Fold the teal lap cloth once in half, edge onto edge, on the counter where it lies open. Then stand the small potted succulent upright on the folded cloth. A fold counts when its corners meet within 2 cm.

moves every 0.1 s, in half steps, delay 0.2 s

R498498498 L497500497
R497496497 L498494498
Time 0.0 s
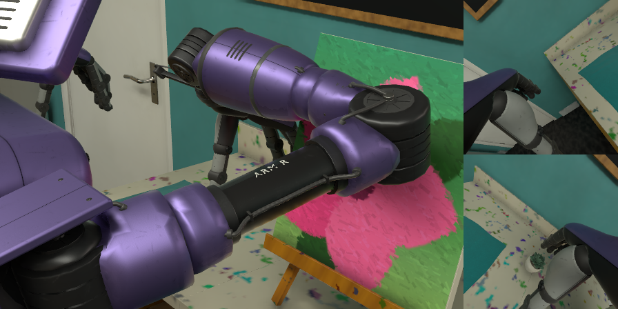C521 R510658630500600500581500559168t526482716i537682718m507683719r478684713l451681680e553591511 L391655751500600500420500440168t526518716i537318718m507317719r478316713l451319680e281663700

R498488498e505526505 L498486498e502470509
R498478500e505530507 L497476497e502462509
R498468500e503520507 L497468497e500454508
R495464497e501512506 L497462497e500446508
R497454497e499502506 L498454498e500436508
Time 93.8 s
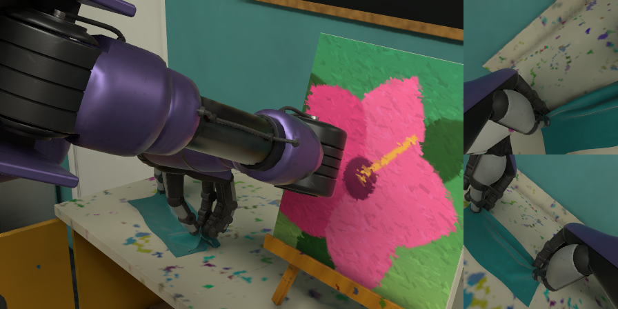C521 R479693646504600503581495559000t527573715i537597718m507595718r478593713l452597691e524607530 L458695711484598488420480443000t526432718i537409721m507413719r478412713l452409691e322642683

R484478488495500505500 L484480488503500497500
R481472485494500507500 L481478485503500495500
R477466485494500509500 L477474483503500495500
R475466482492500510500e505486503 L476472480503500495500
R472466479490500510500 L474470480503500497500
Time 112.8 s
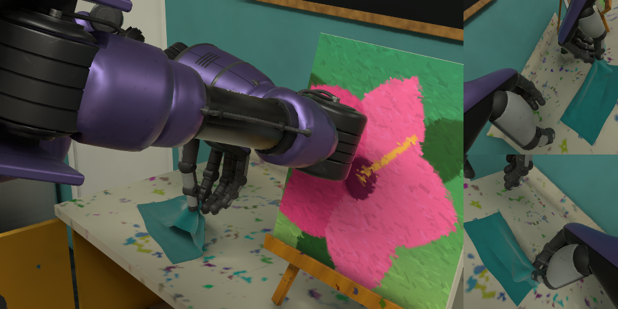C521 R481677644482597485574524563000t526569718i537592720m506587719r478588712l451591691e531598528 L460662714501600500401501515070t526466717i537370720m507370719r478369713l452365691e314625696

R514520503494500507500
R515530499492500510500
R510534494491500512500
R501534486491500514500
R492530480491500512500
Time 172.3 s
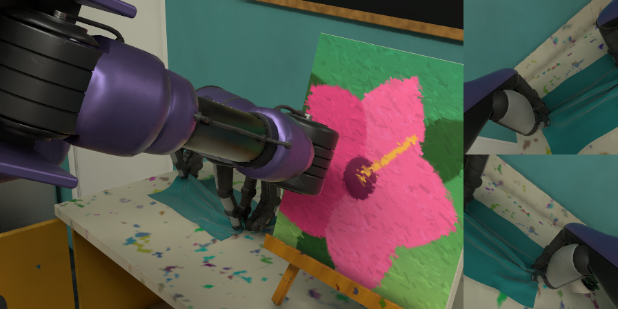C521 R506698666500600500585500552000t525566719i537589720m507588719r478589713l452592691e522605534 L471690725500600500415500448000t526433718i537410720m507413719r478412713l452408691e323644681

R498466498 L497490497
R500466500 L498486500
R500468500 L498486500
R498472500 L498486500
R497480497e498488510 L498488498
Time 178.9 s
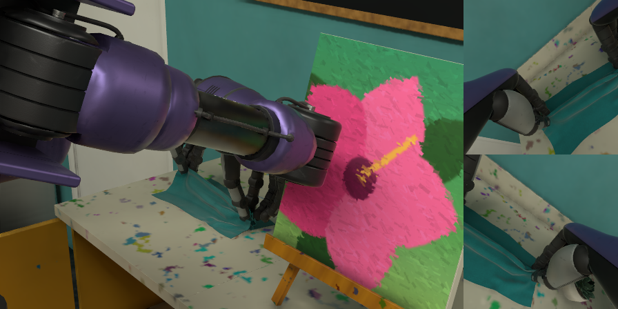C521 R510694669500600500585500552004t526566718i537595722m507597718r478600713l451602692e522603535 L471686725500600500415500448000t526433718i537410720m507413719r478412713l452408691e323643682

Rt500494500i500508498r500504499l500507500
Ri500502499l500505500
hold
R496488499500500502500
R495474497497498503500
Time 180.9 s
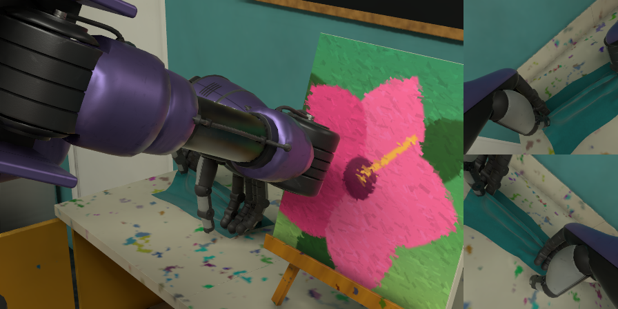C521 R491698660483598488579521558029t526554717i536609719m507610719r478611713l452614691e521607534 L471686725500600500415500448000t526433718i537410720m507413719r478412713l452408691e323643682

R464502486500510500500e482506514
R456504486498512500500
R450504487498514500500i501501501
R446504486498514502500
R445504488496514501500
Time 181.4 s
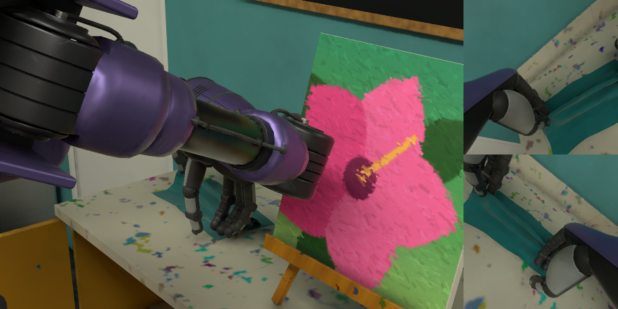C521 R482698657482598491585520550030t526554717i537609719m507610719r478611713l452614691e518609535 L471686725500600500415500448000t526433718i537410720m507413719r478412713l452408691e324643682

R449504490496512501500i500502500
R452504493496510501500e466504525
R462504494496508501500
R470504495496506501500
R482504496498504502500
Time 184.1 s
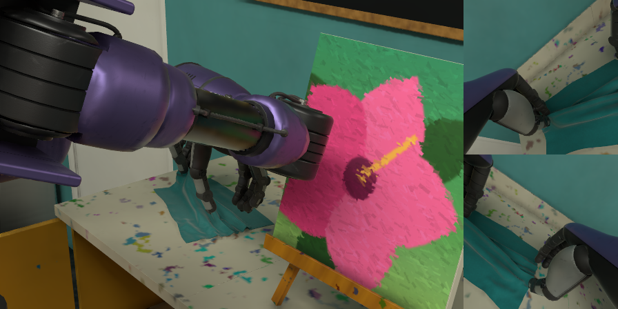C521 R496685661499600500591501541046t526546717i537618720m507618720r478619713l452622691e520602538 L471686725500600500415500448000t526433718i537410720m507413719r478412713l452408691e323643682

hold
R496500499i500499500m500499500r500498500l500498500
R500514502500496500500t501504499i500497499m500498499 L498498498
R501530506500494500500t500502501i500498500m500499500
R502540509500494500500t500505499i500497499m500498499e489512502
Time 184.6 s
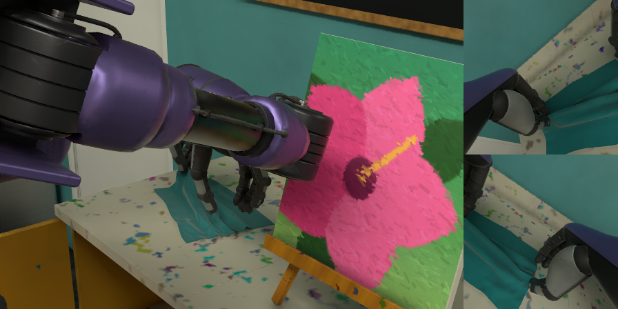C521 R496686662500600500591500543044t526547717i537617719m507617719r478617713l452621691e519603538 L471686725500600500415500448000t526433718i537410720m507413719r478412713l452408691e324643682

R502538511502494500500t501510498i500494499m500497499e489512504
R503532507t500499500i500501500m501500500e492512500
R500526502m500501501
R498520500
R498516498
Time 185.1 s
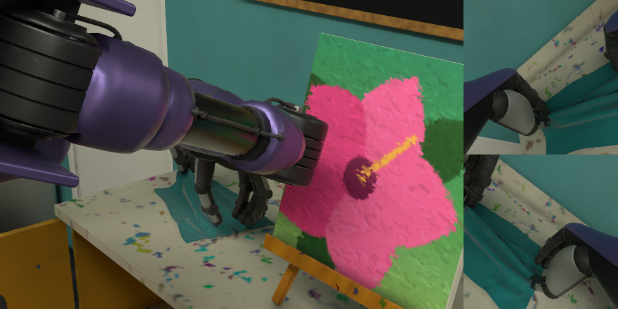C521 R497697664500600499589501546039t526550717i537615719m507615719r478617713l452620691e517605538 L471686725500600500415500448000t526433718i537410720m507413719r478412713l452408691e324643682

R498512498
R498508498
hold
Rm500501500
hold
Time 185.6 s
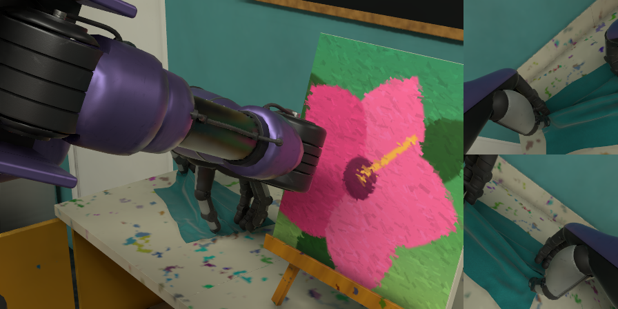C521 R497699664500600500589500546042t526548717i537616719m507616719r478617713l452620691e517607537 L471686725500600500415500448000t526433718i537410720m507413719r478412713l452408691e324643682

R498504498
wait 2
Ri500500501
hold
Rt501499501
hold
R497506497
Rt500505500i500493500m500495500r500495500l500495500
Rt500506500
Ri500492499m500495500r500495500l500495500
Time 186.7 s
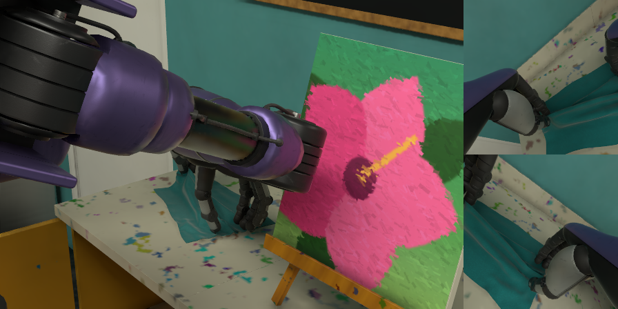C521 R497699664500600500589500546040t526548718i537615720m507615719r478616713l452619691e517607537 L471686725500600500415500448000t526433718i537410720m507413719r478412713l452408691e324643682

Rt500506499i500493499m500495500r500495500l500494500
Rt501506500i500494500m500495500r500495500
Ri500495500m500495500r500495500l500494500
Rt500505500i500495500m500495500r500495500l500494500
Rt500506500i500494500m500495500r500495500l500494500
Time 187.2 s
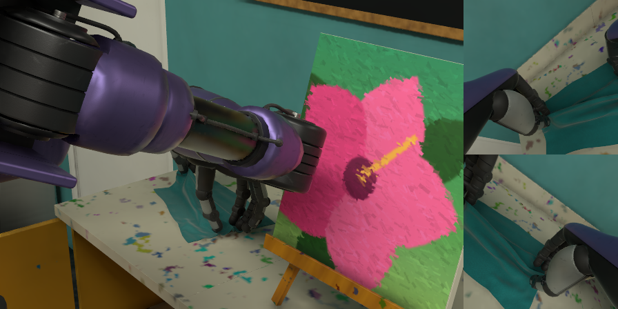C521 R496699664499600500589501546022t526556718i537602720m507606719r478606713l452609691e517607537 L471686725500600500415500448000t526433718i537410720m507413719r478412713l452408691e324643682

Rt500507499i500495500m500495500r500495500l500494500
Rt500507499i500494500m500495500r500495500l500494500
Rt500507499i500494500m500495500r500495500l500494500
Ri500494500m500495500r500495500l500494500
Rt500504500i500494500m500495500r500495500l500494500
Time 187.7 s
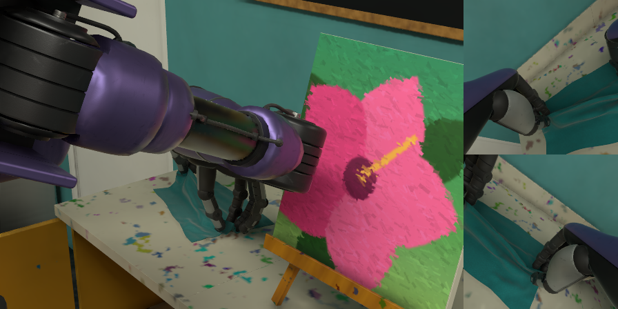C521 R497699664500600500589500546006t526564717i537594720m507598719r478599713l451600691e517607537 L471686725500600500415500448000t526433718i537410720m507413719r478412713l452408691e324643682

Rt500504500i500495499m500495500r500495500l501494500
Rt500504500i500496499m500495500r500495500
Rt500501500i500497499m500495500r500495500
Rt500502500m500499500r500496500
Rt501507498i499494498m500499499
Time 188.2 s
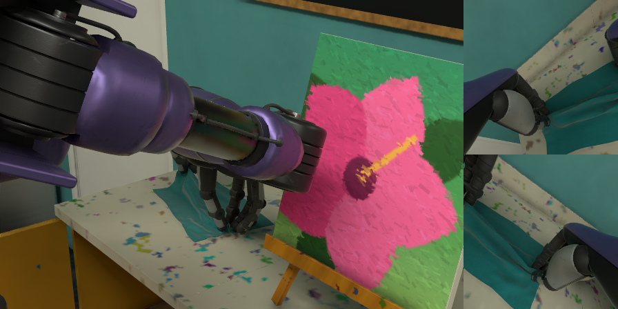C521 R497699664500600501589500546000t526567718i537591720m507590719r478591713l452592691e517607537 L471686725500600500415500448000t526433718i537410720m507413719r478412713l452408691e324643682

Rt501512497i499491498m500499499
Rt501514496i499490497m500498499
hold
Rm500498499
hold
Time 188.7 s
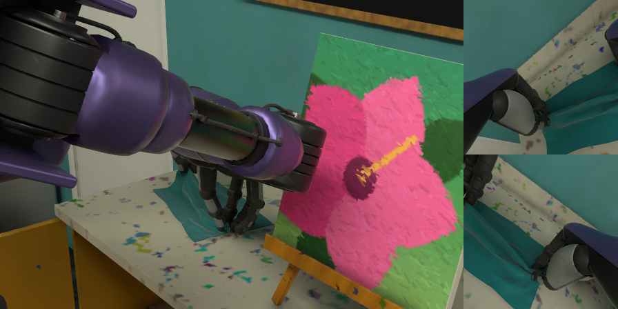C521 R497699664500600501589500546000t526567718i537590720m507589719r478588713l452592691e517607537 L471686725500600500415500448000t526433718i537410720m507413719r478412713l452408691e324643682

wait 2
R499498496
R499492496
R498482498
R496474499500498498500
R496468499
R498466498498498500500e505480507
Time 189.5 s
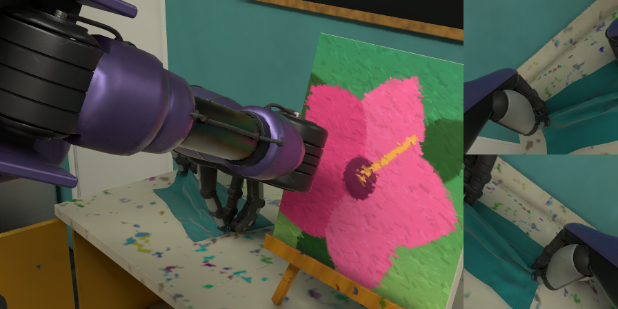C521 R497697664500600501589500546000t526567718i537590720m507589718r478588713l452592691e518606537 L471686725500600500415500448000t526433718i537410720m507413719r478412713l452408691e324643682

R498466498498498502500
R498468500
R498474500500498500500
R496480499
R497488497
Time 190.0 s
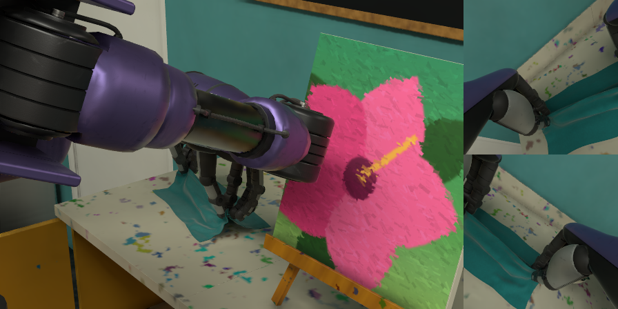C521 R497688664500600501588500548000t526567718i537590720m507589718r478588713l452592691e520602537 L471686725500600500415500448000t526433718i537410720m507413719r478412713l452408691e324643682

hold
hold
hold
hold
hold
hold
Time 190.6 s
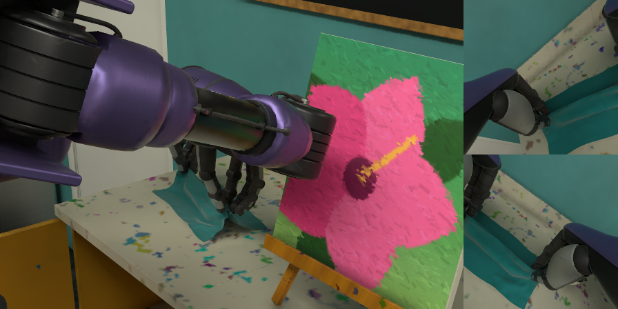C521 R497687664500600501588499548000t526567718i537590720m507589718r478588713l452592691e520601537 L471686725500600500415500448000t526433718i537410720m507413719r478412713l452408691e324643682

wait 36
R498488498500498500500 L496488499
R498476498 L496476499
R498464498 L497464497
R495460497e504478509 L495460495
R493454496498498500500 L493452496
R491450496 L487448495
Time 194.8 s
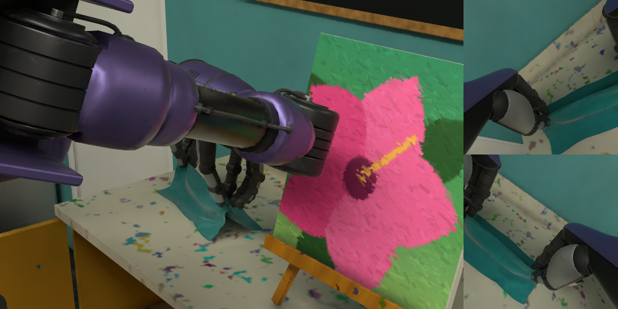C521 R496680664500600501587499549000t526567718i537590720m507589718r478588713l452592691e522598537 L470680724501600500415501448000t526433718i537410720m507413719r478412713l452408691e324641684

R486446491498498502500 L479446491
R478448487 L471450483
R471456483498498500500 L460456479
R463466481e498486508 L450464476500502502500
R460474479 L444476475
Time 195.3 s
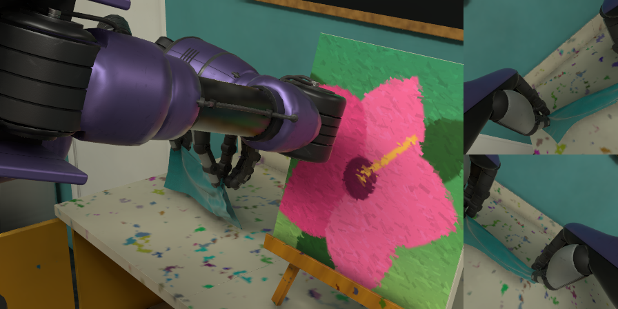C521 R492667661500600501586499550000t526567718i537590720m507589718r478588713l452592691e524594538 L464667721502600501415502448000t526433718i537410720m507413719r478412713l452408691e320638686

R458480478 L443484473497502503500
R458490478 L443492471
R461494481 L448496474
R467498484 L454500477
R473500486 L461502481
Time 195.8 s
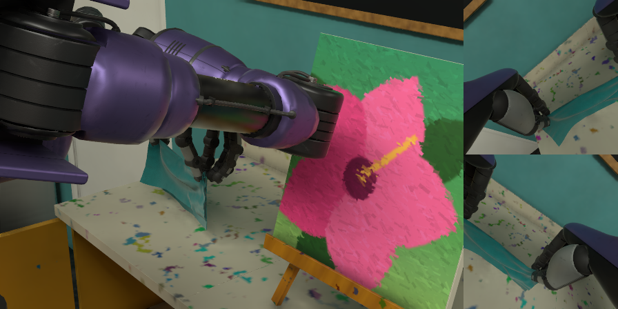C521 R482663656501600501586499550000t526567718i537590720m507589718r478588713l452592691e523593539 L451662714502600502414503449000t526433718i537410720m507413719r478412713l452408691e305635685

R478500487e498500502 L471502485
R484500490 L478502489497502503500
R491498496 L485500495
R495500497 L492500498
hold
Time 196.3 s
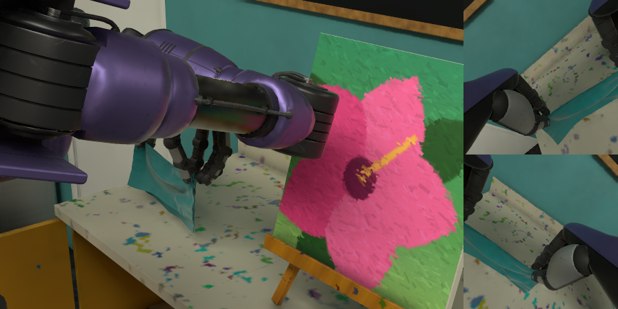C521 R477663654501600500586499551000t526567718i537590720m507589718r478588713l452592691e522594540 L444662711502600501414502450000t526433718i537410720m507413719r478412713l452408691e298633683

hold
L498498500500500502500
L496498499
hold
hold
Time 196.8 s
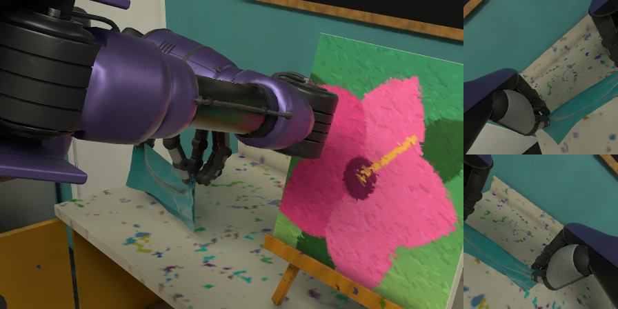C521 R477663653500600500586500551000t526567718i537590720m507589718r478588713l452592691e521594540 L444662711500600500414500450000t526433718i537410720m507413719r478412713l452408691e299633684

hold
hold
hold
hold
hold
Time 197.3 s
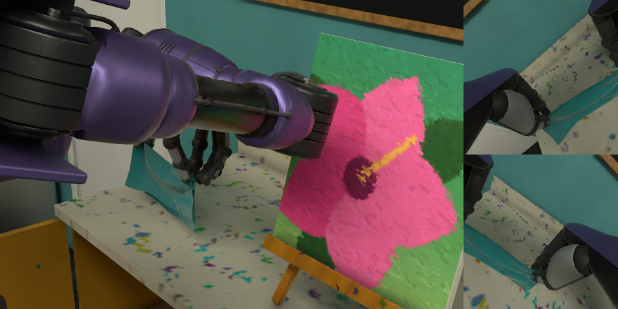C521 R477663653500600500586500551000t526567718i537590720m507589718r478588713l452592691e521594540 L444662711500600500414500450000t526433718i537410720m507413719r478412713l452408691e299633684

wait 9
R509502506 L509502504
R522506513 L522508513
R535516518 L532516520
R538524521 L538524523
R538534521e507508489 L538532521
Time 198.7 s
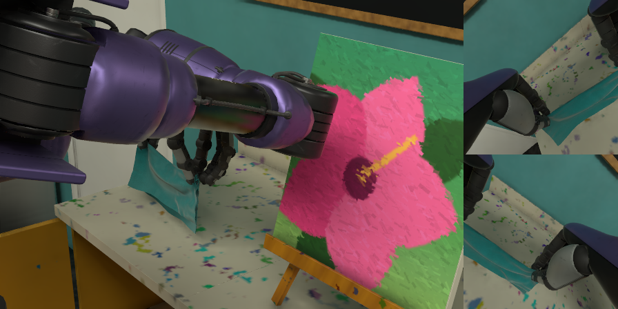C521 R482665656500600499586500551000t526567718i537590720m507589718r478588713l452592691e522594540 L448665713499600500413499450000t526433718i537410720m507413719r478412713l452408691e304634685

R536540522503500503500e504510493 L538540521500500500500
R538546523503500503500 L540546523500498502500
R540550521502500502500 L542548524497498503500
R542548522502500502500 L542548522497500503500
R540544523503500505500 L542546524497500503500
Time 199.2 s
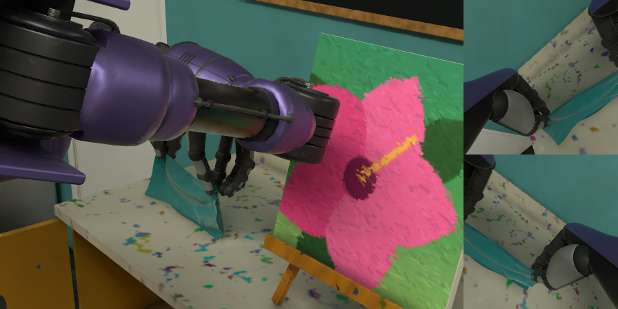C521 R493677662498600497586504551000t526567718i537590720m507589718r478588713l452592691e522596539 L459676720494600496414493450000t526433718i537410720m507413719r478412713l452408691e318638686

R540544523503500505500 L542546524499498506500
R542544524502502502500e487512505 L544544524499498506500
R542542524502502500500e484510509 L544542524499500504500
R538536521504500501500e486512507 L540538523500500502500
R529528515504500501500e486512507 L531528517502498500500
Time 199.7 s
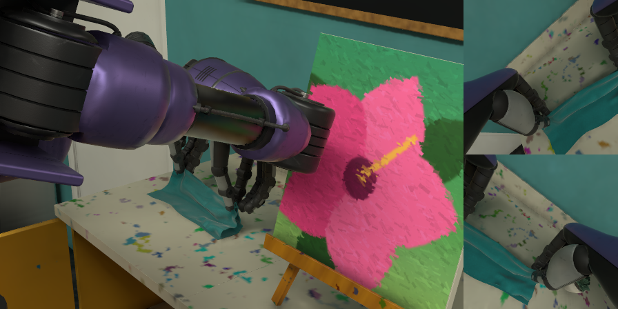C521 R504690669493600494586510551000t526567718i537590720m507589718r478588713l452592691e519599540 L471689727485598490415482451000t526433718i537410720m507413719r478412713l452408691e336639687

R524520512504502501500e484510507 L526520512502498500500
R516512510e484508509 L519512508
R509506506 L509508506
R500502502 L502504500503498497500
hold
